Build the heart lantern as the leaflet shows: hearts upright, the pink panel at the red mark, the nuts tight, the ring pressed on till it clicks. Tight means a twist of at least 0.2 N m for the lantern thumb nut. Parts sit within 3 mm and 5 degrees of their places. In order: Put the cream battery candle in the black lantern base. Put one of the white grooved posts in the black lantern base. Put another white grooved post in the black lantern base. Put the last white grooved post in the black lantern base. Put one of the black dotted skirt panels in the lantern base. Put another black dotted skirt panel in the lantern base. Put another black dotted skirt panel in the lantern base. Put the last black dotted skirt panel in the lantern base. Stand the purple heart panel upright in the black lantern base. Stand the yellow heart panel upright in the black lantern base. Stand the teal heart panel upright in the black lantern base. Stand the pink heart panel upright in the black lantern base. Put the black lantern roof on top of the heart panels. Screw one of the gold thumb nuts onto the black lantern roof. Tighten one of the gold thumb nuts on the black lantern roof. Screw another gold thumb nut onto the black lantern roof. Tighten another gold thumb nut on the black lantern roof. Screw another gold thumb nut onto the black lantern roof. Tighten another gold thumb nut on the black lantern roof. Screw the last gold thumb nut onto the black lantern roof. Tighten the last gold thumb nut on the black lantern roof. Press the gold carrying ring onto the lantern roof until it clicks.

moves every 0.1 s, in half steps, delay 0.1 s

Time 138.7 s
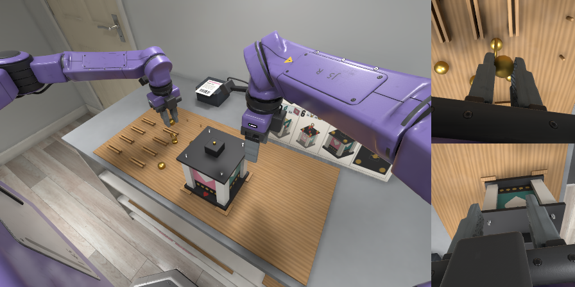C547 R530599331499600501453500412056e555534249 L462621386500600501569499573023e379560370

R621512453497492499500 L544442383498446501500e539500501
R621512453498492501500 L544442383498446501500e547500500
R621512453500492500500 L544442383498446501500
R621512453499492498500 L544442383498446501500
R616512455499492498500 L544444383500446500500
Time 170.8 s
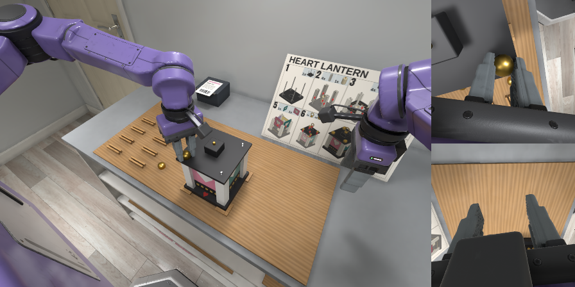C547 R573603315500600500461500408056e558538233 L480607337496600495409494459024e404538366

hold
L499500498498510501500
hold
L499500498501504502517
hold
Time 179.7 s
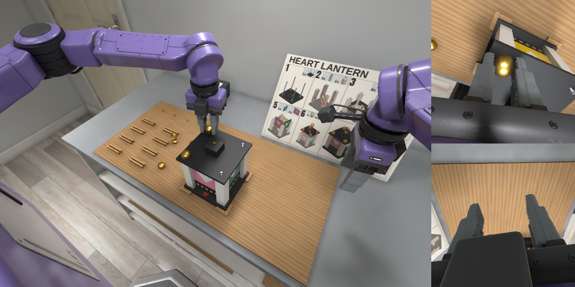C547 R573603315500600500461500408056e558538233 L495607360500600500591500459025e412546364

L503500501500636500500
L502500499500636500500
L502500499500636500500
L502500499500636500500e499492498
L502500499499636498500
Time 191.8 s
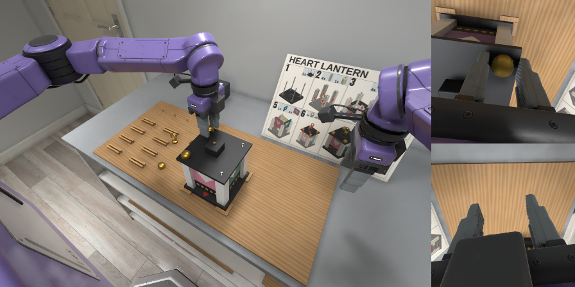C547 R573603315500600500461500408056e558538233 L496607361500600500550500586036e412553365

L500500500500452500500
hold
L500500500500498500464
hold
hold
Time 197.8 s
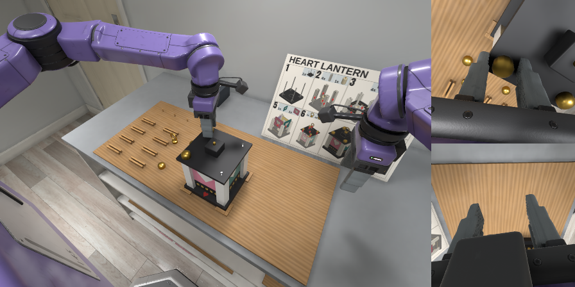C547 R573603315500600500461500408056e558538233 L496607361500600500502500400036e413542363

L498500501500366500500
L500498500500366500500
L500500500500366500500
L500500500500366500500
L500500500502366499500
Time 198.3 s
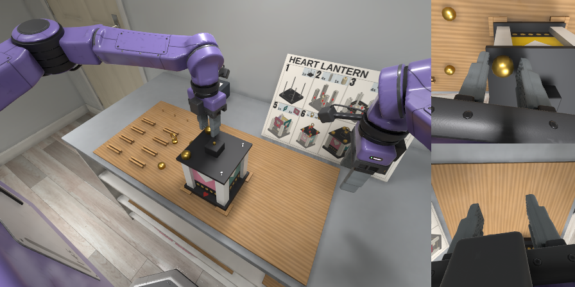C547 R573603315500600500461500408056e558538233 L496607361500600500585500447036e412545364

L500500500500364500500e497522503
L499500498500364500500
L500500500500364500500
L498500501500366500500
L500500500500366500500
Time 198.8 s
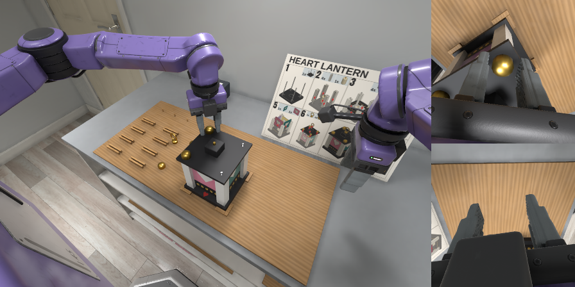C547 R573603315500600500461500408056e558538233 L496607361500600500594500534036e412549365

L497500499500366500500
L500500500500366500500
L500500500500390500500
L500500500500432500500
hold
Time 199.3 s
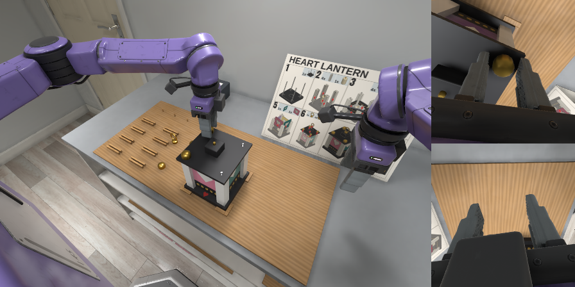C547 R573603315500600500461500408056e558538233 L496607361500600500525500597036e412553365

hold
L500500500500500500464
hold
hold
hold
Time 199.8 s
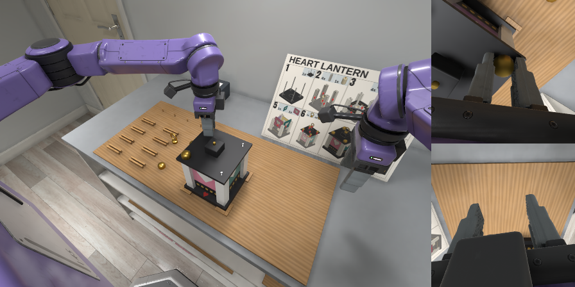C547 R573603315500600500461500408056e558538233 L496607361500600500512500599025e412554365

L500500500500524500500
L500500500500566500500
L500500500500606500500
L500500500500628500500
L500500500500634500500
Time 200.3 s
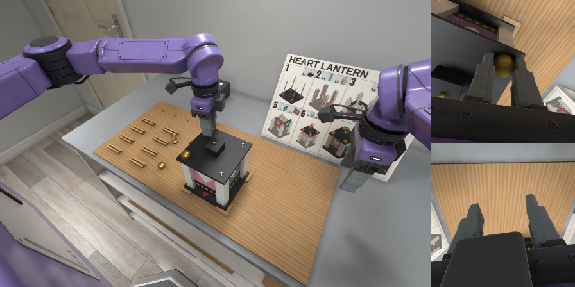C547 R573603315500600500461500408056e558538233 L496607361500600500542500591025e412552365

L500500500500634500500
L500500500501634502500
L500500500501634502500
L500500500500634500500
L500500500500634500500e499486498
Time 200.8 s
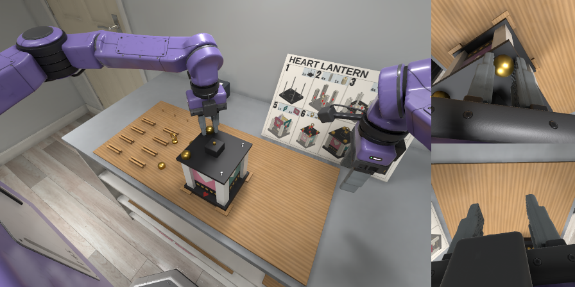C547 R573603315500600500461500408056e558538233 L496607360500600500600500505025e412547364

L500500500500636500500
L500500500500636500500
L500500500500636500500
L500500500500634500500
L500500500500634500500
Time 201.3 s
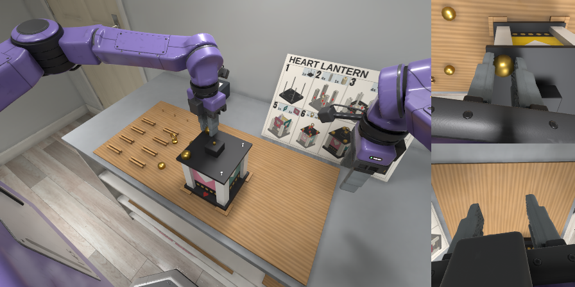C547 R573603315500600500461500408056e558539233 L496607361500600500566500424025e412544364

L502500499500634500500
L502500499500634500500
L502500499500634500500
L502500499500634500500
L502500499500636500500
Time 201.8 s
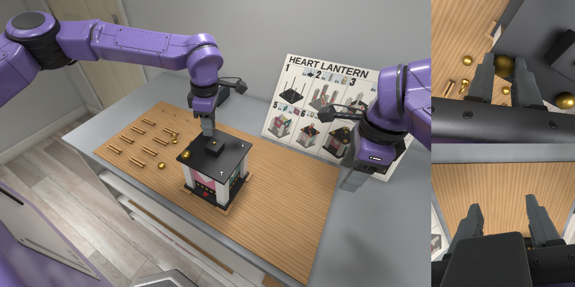C547 R573603315500600500461500408056e558539233 L496607361500600500472500404025e413541363

L502500499500636500500
L502500499500636500500
L502500499500634500500
L500500500500634500500
L500500500500634500500
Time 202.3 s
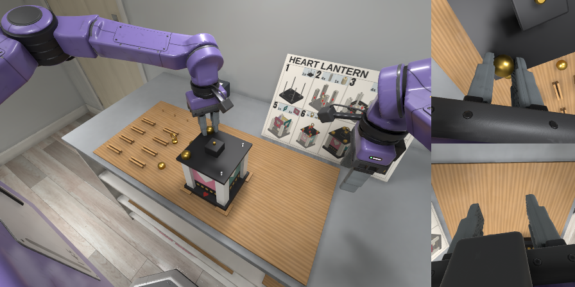C547 R573603315500600500461500408056e558539233 L496607361500600500404500472025e413538362

L500500500500634500500
L500500500500610500500
L499500498500568500500
hold
L499500498500508500500
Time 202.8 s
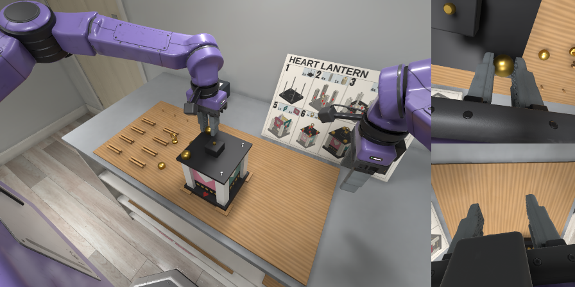C547 R573603315500600500461500408056e558539233 L496608361500600500417500556025e413536362

hold
hold
hold
L500500500500500500515
L500500500500500500511
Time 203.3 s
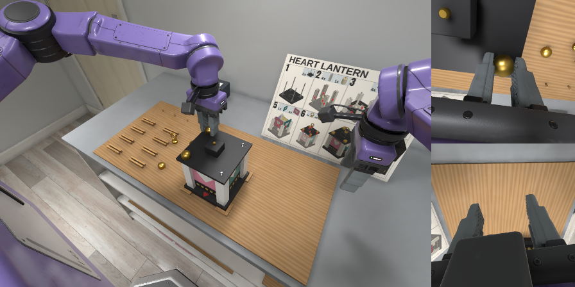C547 R573603315500600500461500408056e558539233 L496608361500600500418500558026e413536362

hold
hold
L500500500500476500500
L500500500500434500500
L500498500500396500500e498512505
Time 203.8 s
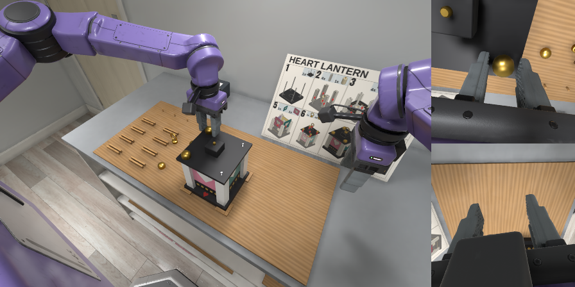C547 R573603315500600500461500408056e558539233 L496608361500600500412500547036e413537362

L500498500500374500500
L500498500500370500500
L500502500500368500500
L500500500500368500500
L500500500500368500500
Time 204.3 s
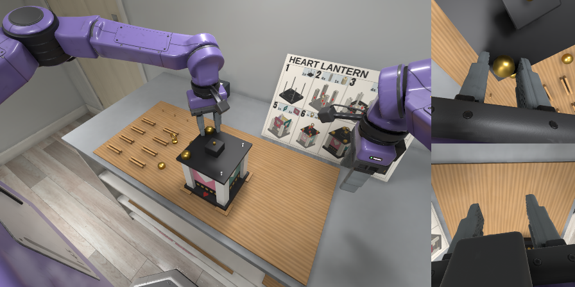C547 R573603315500600500461500408056e558538233 L496607361500600500407500464036e413539363

L497500499500368500500
L499500498502368499500
L500500500502368499500
L500500500502368499500
L498500501500368500500
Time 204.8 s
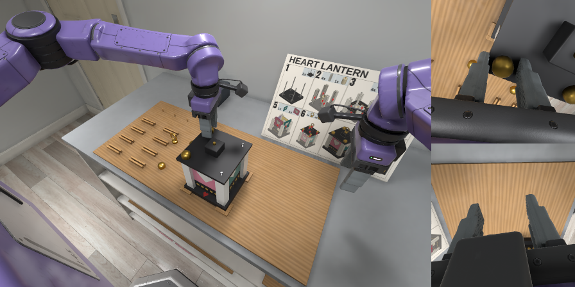C547 R573603315500600500461500408056e558538233 L496607361500600500488500401036e413541363

L500500500500368500500
L500500500500368500500
L500500500500368500500
L500500500500368500500e495520504
L500500500500368500500
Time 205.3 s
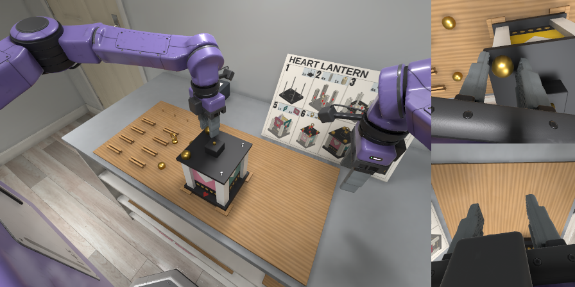C547 R573603315500600500461500408056e558538233 L496607361500600500569500428036e412543364

L500500500500368500500
L500500500500370500500
L499500498500370500500
L499500498500368500500
L500500500500368500500
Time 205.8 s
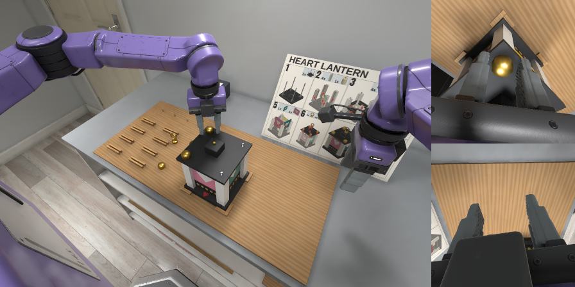C547 R573603315500600500461500408056e558538233 L496607361500600500597500526036e412548365

L498500501500368500500
L498500501500368500500
L498500501501368502500e503528501
L500498500500392500500
L500500500500434500500
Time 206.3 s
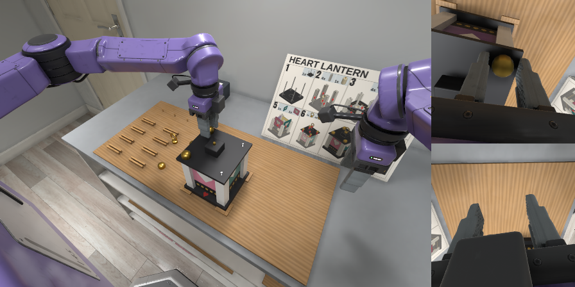C547 R573603315500600500461500408056e558538233 L496607361500600500541500591036e412552365

L500500500500472500500
L500500500
L500500500500500500464
hold
hold
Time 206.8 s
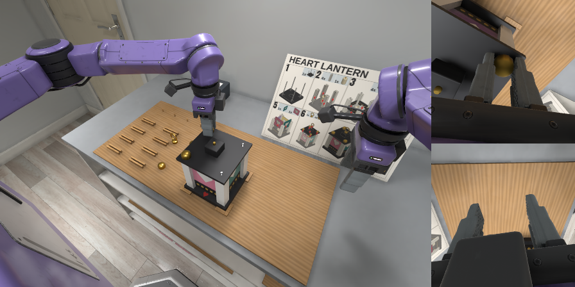C547 R573603315500600500461500408056e558538233 L496607361500600500522500597024e412554365

hold
L500500500500524500500
L500500500500566500500
L500500500500606500500
L500500500500628500500
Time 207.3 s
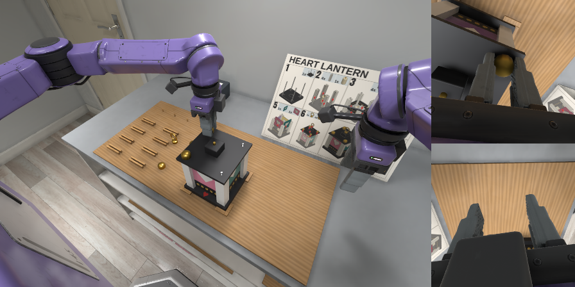C547 R573603315500600500461500408056e558538233 L496607361500600500551500586023e412552365

L500500500500634500500
L500500500500634500500
L500500500500634500500
L500500500500634500500
L500500500500634500500
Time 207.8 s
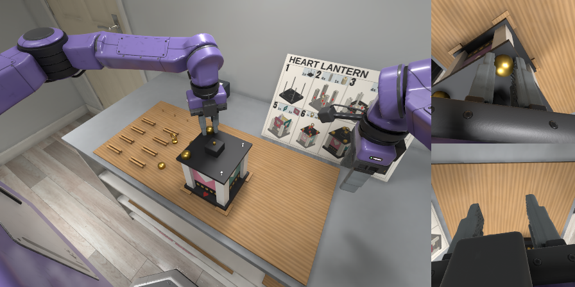C547 R573603315500600500461500408056e558538233 L496607360500600500599500514023e412548365

L500500500500634500500
L500500500500634500500
L500500500500634500500
L500500500500636500500
L500500500500636500500
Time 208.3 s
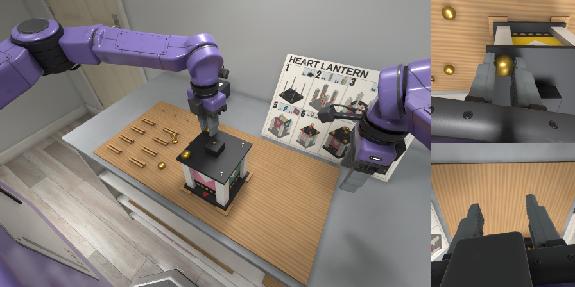C547 R573603315500600500461500408056e558538233 L496608361500600500566500425023e412544364

L502500499500636500500
L502500499500634500500
L502500499500634500500
L502500499500634500500
L502500499500634500500
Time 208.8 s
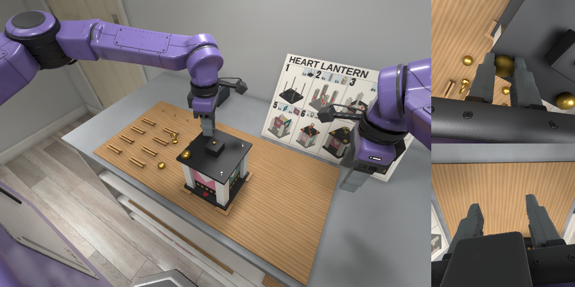C547 R573603315500600500461500408056e558538233 L495608361500600500463500407023e413540363

L502500499500634500500
L502500499500634500500
L502500499500636500500
L502500499500612500500e499498498
L501500497500570500500
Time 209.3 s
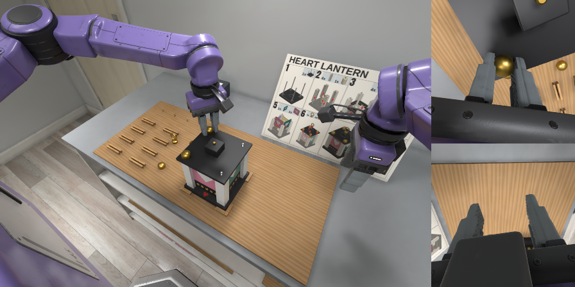C547 R573603315500600500461500408056e558538233 L496608361500600500402500478023e413538362

hold
hold
L500500500
hold
L500500500500502500517
hold
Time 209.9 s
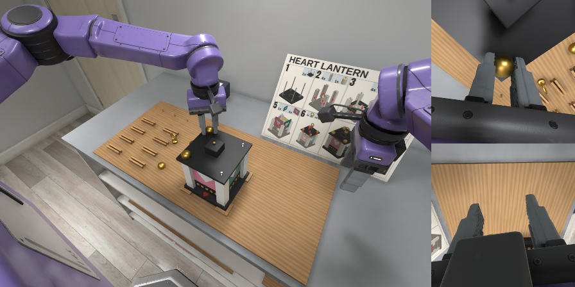C547 R573603315500600500461500408056e558538233 L496608361500600500401500490024e413538362

L500500500500502500500
hold
L500488500
L499468498
L487454499500480500505
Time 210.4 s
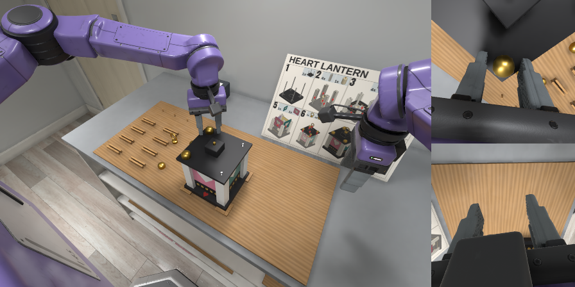C547 R573603315500600500461500408056e558538233 L496607361500600500400500491041e413537362

L465454498500444500500
L444466499500406500497
L427482499500380500500
L421508499498366501500
L418544498498362501500
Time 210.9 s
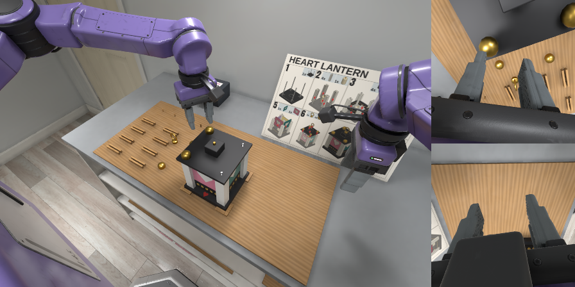C547 R573603315500600500461500408056e558538233 L488599360500600500414500449043e405534364

L418576496498360501500e429552526
L418594496501360502500
L418598496500358500500
L418598496500358500500
L418598496500360500500
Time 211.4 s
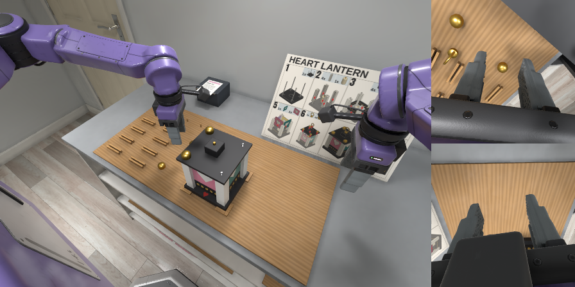C547 R573603315500600500461500408056e558538233 L469616359500600500510500401043e385546370

L418600496501360502500
L424590496501374502500
L439572497500396500500e442552494
L459546498500430500500
L480524499
